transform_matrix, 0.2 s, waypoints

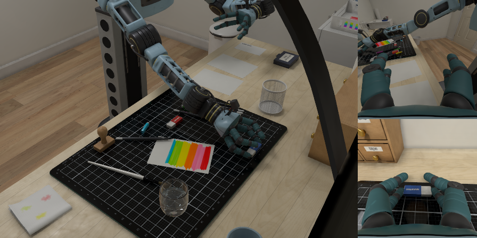R 802 -376 40, 94 5 -35, 5 -100 0, 29, tips 19 -26 130, 19 20 129, -19 36 131, -19 -36 131. L 439 56 159, -24 -95 -20, -97 26 -4, 112, tips 19 66 131, 19 -66 131, -19 -66 131, -19 66 131. Camera 1101 -1154 746, -47 64 -61, 80 60 1
right matrix: 0.345 0.050 0.937 0.802 0.017 -0.999 0.047 -0.376 0.938 0.000 -0.345 0.040; gripper: 0.029; thumb: 0.019 -0.026 0.130; index: 0.019 0.020 0.129; middle: -0.019 0.036 0.131; ring: -0.019 -0.036 0.131
left matrix: -0.093 -0.965 -0.244 0.439 -0.180 0.257 -0.950 0.056 0.979 -0.044 -0.197 0.159; gripper: 0.112; thumb: 0.019 0.066 0.131; index: 0.019 -0.066 0.131; middle: -0.019 -0.066 0.131; ring: -0.019 0.066 0.131

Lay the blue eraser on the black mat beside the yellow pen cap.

right matrix: 0.339 0.054 0.939 0.781 0.018 -0.999 0.050 -0.367 0.940 0.000 -0.340 0.068; gripper: 0.046; thumb: 0.019 -0.032 0.131; index: 0.019 0.033 0.132; middle: -0.019 0.032 0.131; ring: -0.019 -0.032 0.131
left matrix: -0.094 -0.965 -0.243 0.439 -0.179 0.257 -0.950 0.056 0.979 -0.046 -0.197 0.159
